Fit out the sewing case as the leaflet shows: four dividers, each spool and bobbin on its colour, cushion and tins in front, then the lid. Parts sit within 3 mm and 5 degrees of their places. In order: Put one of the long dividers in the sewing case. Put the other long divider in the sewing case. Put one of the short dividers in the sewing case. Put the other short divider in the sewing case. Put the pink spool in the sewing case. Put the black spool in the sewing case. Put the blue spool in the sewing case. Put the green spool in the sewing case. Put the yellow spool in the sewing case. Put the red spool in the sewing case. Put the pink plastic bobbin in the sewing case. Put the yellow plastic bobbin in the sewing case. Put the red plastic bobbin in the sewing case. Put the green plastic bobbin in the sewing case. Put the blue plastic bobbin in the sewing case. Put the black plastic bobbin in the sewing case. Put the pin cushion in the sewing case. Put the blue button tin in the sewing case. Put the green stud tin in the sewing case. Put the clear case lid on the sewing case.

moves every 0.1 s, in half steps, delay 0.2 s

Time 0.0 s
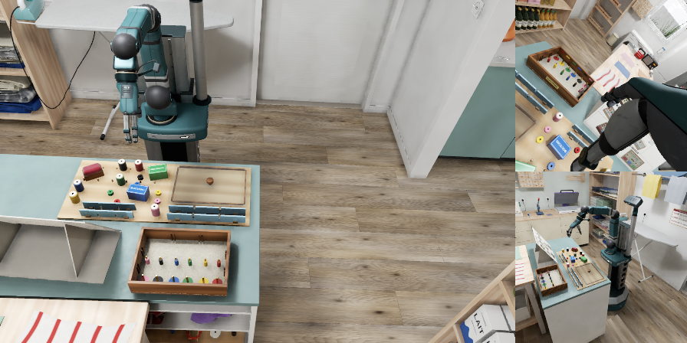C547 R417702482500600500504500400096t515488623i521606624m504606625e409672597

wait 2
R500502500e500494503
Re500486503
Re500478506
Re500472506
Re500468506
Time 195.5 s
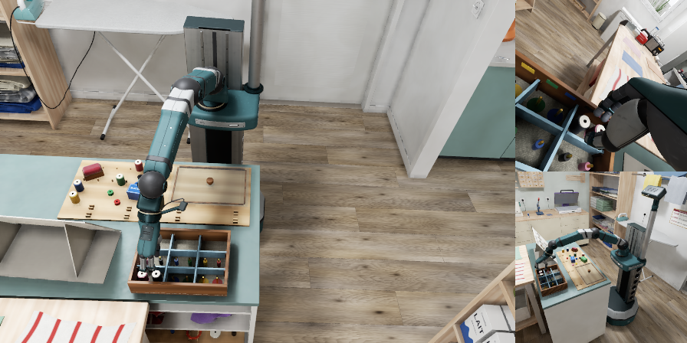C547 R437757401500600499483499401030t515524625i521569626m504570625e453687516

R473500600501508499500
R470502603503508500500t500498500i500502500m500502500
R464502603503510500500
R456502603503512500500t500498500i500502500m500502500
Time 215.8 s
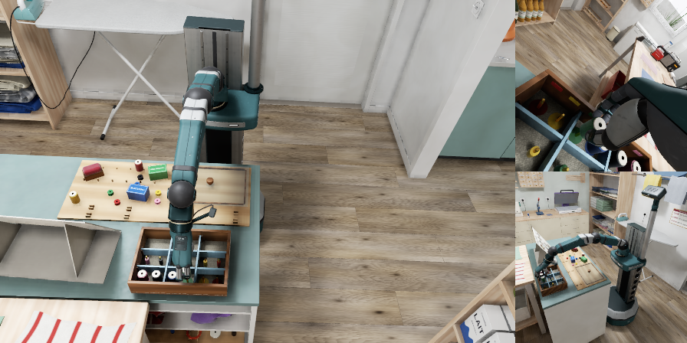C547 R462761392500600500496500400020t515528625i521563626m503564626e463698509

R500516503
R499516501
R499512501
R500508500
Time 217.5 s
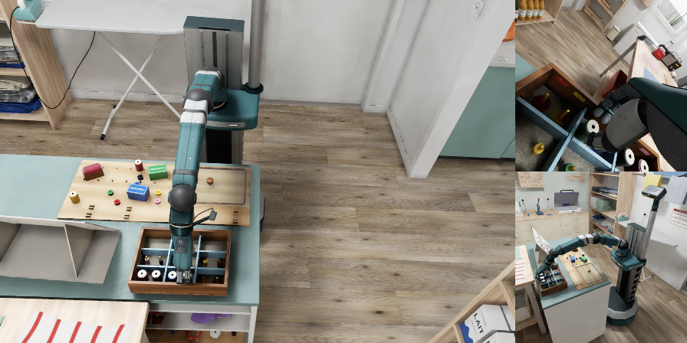C547 R462764393500600500496500400028t515524625i521567626m504566625e463698509

hold
Rm499506502
Rm499506502
Rm499507502
hold
R501498499
R500490500m500507502
R501482499m500507502
R501474499
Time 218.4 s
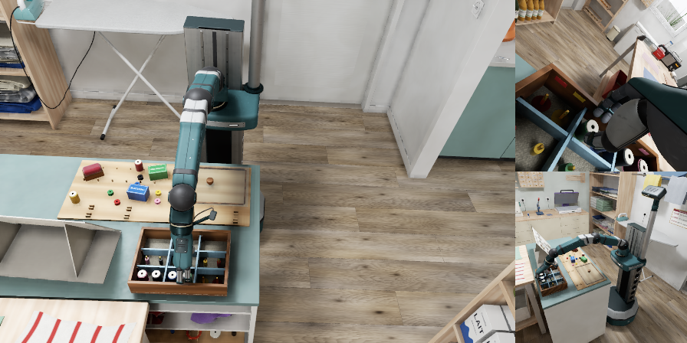C547 R462764393500600500496500400029t515524625i521567626m503570626e463698509

R497472503i500502500m500499499
R490472513i500501500m501495498
R480482528500504500500i500501500
R470492544500506500500
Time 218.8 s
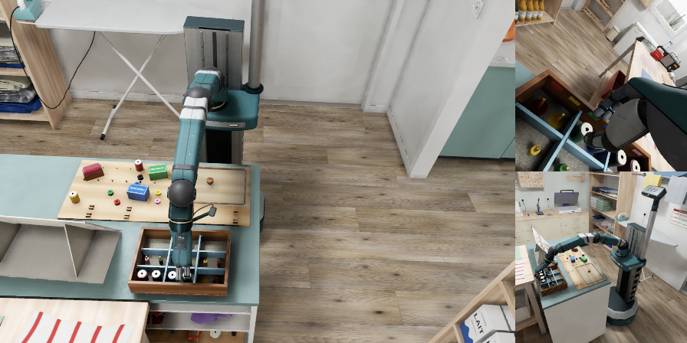C547 R462758393500600500496500400031t515524625i521568626m503572626e463695510

R459498558500506500500t500499500i500502500m500500499
R447500569500508500500
R440502579500510500500t500498500i500502500m500502500
R437500584503512500500
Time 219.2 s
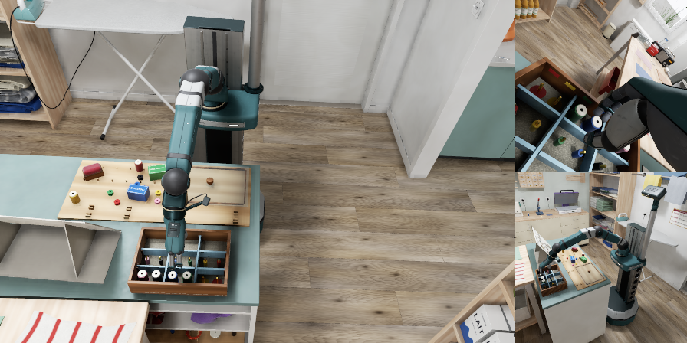C547 R454758404500600499491499400031t515524625i521570626m504570625e460681519

R436500586503512500500t500498500i500502500
R434502584503512500500m500501500
R433502583500514500500t500498500i500502500m500502500
R432500579500514500500
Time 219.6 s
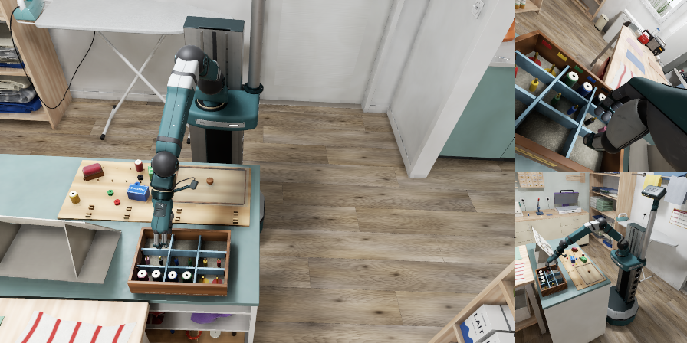C547 R441758422500600500483500401035t515522625i521572626m504571625e456668530

R426498576503516500500t500498500i500501500m500502500
R419498574503516500500
R413498572501518501500i500501500
R412498567501518501500
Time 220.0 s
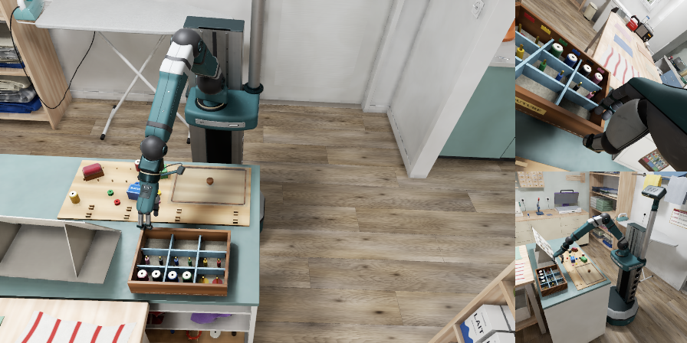C547 R426758438500600499472500404038t515520625i521573626m504574625e452661540

R409498559501520499500t500499500i500501500m500501500
R406500550501520499500
R402500546500520500500
R399500546501520501500
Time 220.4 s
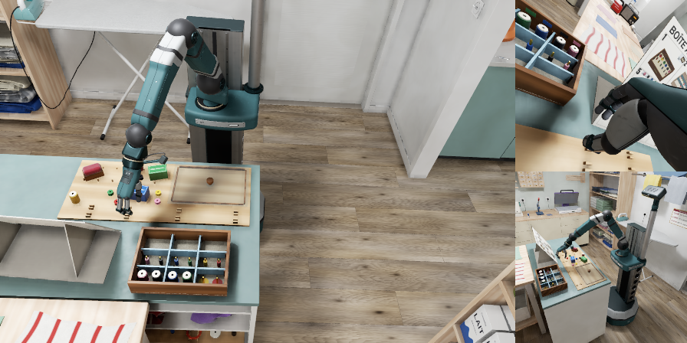C547 R408757450500600500458500409040t515519625i521574626m504575625e447658546

R399500543501520501500
R395500536501518501500
R394500532500518500500
R395500530500518500500
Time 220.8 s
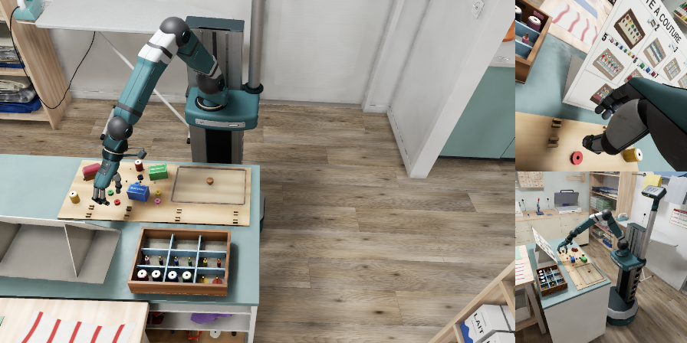C547 R388757458500600500446500416040t515519625i521574626m504575625e440659548

R401500530500518500500
R408498529499516501500
R418504525499514501500
R428512521500512500500
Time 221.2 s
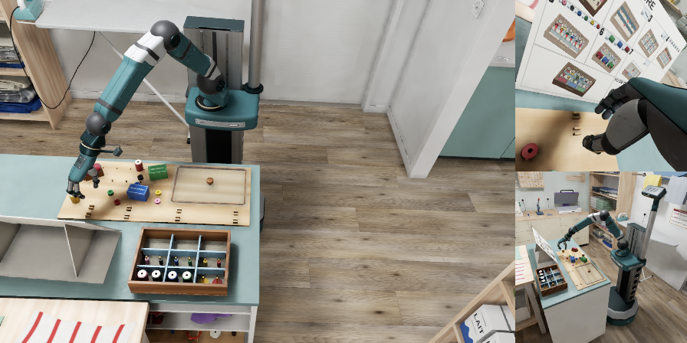C547 R368757463500600500436500423040t515519625i521574626m504575625e432662548

R443524517500508500500
R465536510
R483542506499502501500
R493542504
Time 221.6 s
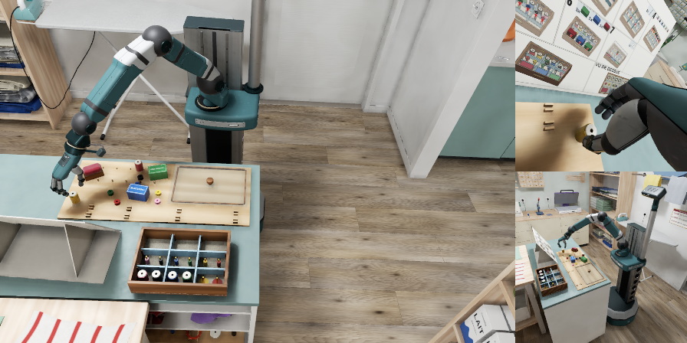C547 R356762466500600500431500427040t515519625i521574626m504575625e426667546

R497534503500500500500
R499524501
R500512500
R500506500
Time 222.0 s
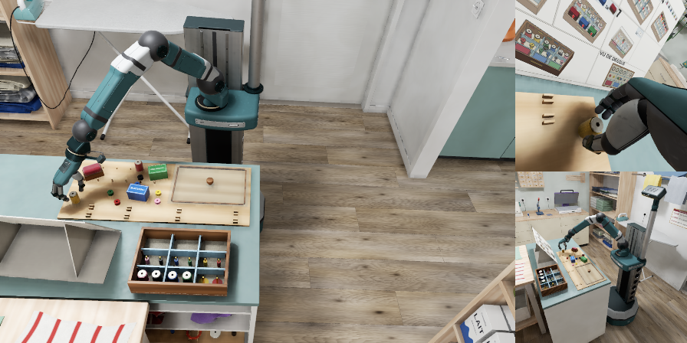C547 R355769467500600500431500428040t515519625i521574626m504575625e424670544

hold
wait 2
R499498501
R497496500t500506500i500494500m500495500
hold
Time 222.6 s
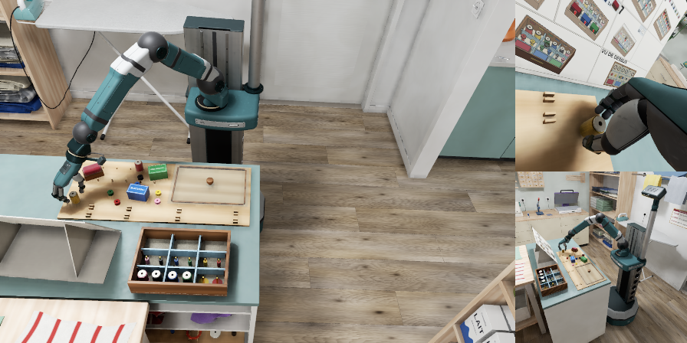C547 R355770467500600500431500428040t515519625i521574626m504575625e424670544

Rt500506500i500494500m500495500
Rt500505500i500494500m500495500
Rt500505500i500494500m500495500
Rt500505500i500494500m500495500
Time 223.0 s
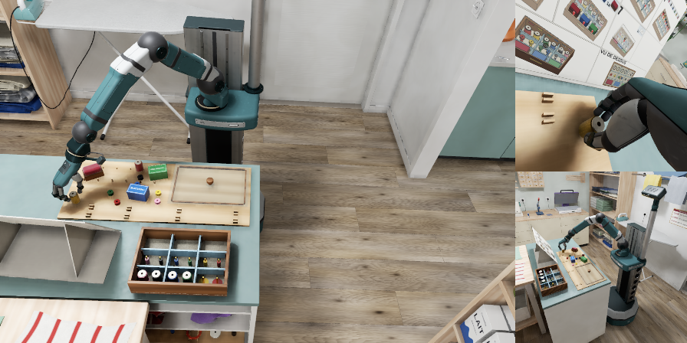C547 R355769467500600500431500428029t515525625i521568626m504570625e424670544

Rt500500499i500498500m500495500
Ri500499499m500495500
Rt501506499i500495499m500500499
Rt501511498i500493498m500500499
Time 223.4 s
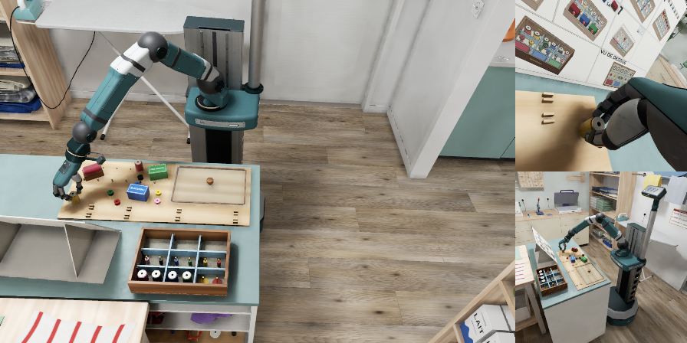C547 R355769467500600500431500428023t515526625i521564626m504564626e424670544

Rt501512498
Rt501510498m500498499
hold
Ri499493498
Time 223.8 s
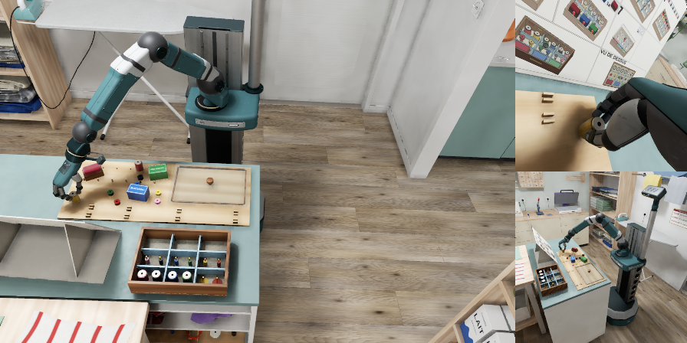C547 R355769467500600500431500428021t515528625i522563626m504565625e424670544

hold
Rt501510498
hold
R500498500m501497499
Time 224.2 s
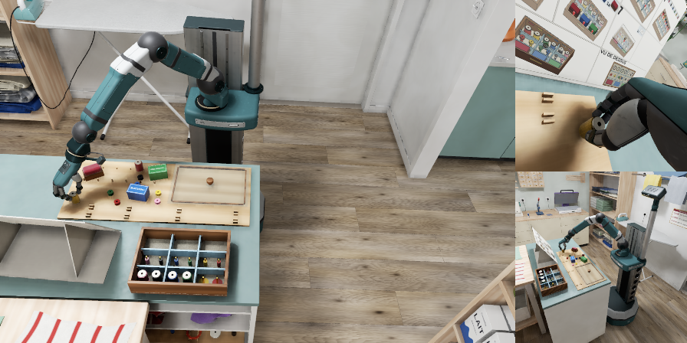C547 R355769467500600500431500428021t515528625i521563626m504565625e424670544

R500490500i499492498
R500478500t501511497
R500462500m500497499
R501450499
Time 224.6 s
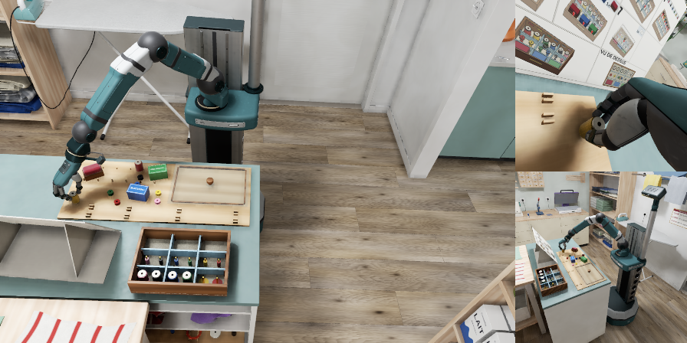C547 R355768467500600500431500428021t515528625i521563626m504565625e424669545

R506440500t502511497
R513440499500498500500i500491497
R530452493500494500500
R550470485500492500500t501512497
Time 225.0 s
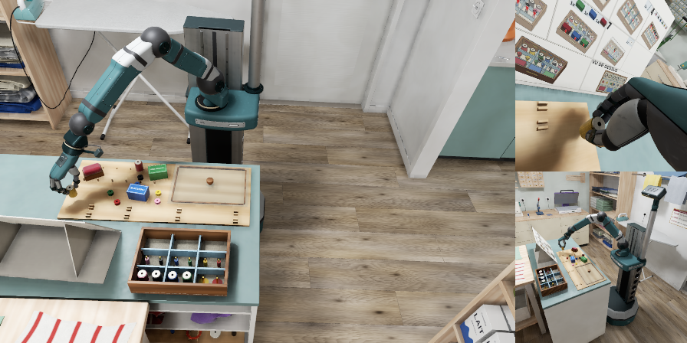C547 R356757467500600500431500428021t515528624i521564626m504565625e428665548

R571486478500488500500
R586494474500486500500
R598500471501482499500
R605502470501482499500
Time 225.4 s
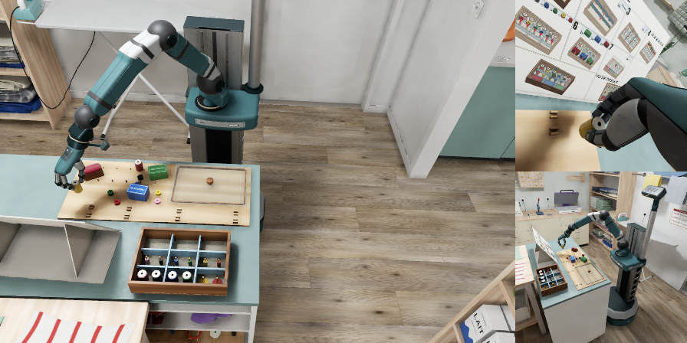C547 R367752463500600500436499423021t515528624i521563626m504565625e435660550

R608502470500482500500
R609502468500480500500
R609500465500480500500
R608500461501480499500
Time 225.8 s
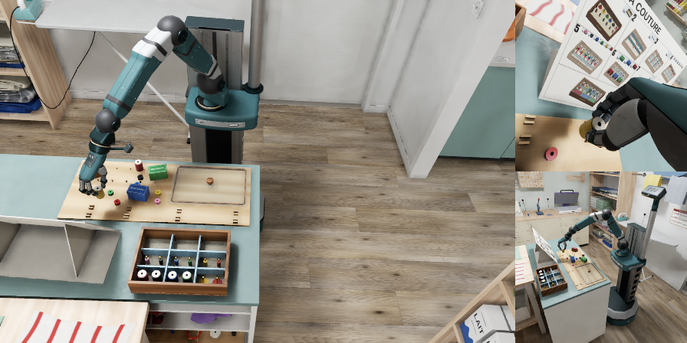C547 R388752458500600500447500415021t514528624i521563626m504565625e443657550

R605498458501480499500
R599496455500480500500
R596498450499480499500
R597502444499480499500
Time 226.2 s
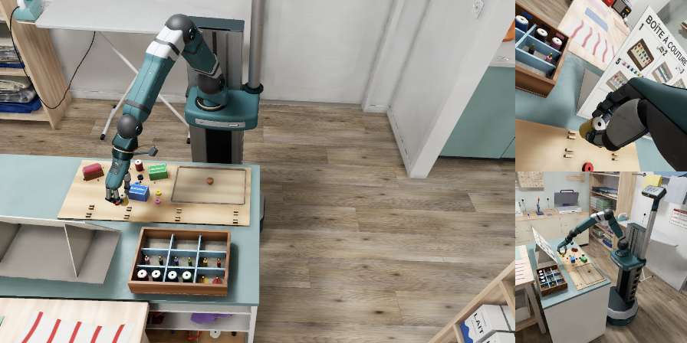C547 R409752450500600500460500408021t514528624i521563626m504565625e449656548

R595504440500480500500
R592500437500480500500
R588500433499482499500
R585498427499484499500
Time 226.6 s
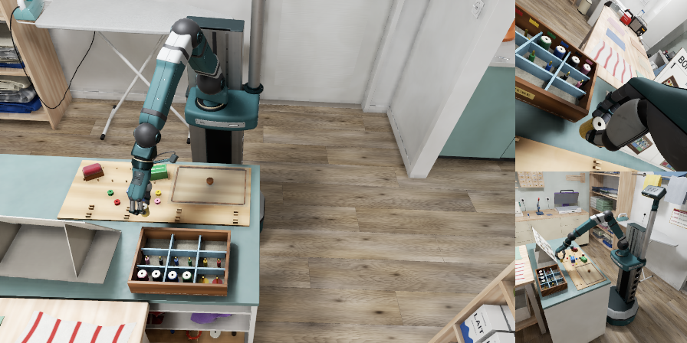C547 R428752439499600500474500404021t514528624i521563626m504565625e454659542

R583496421499484499500
R580494418500486500500
R578494417500486500500t503512497
R577498418499486499500
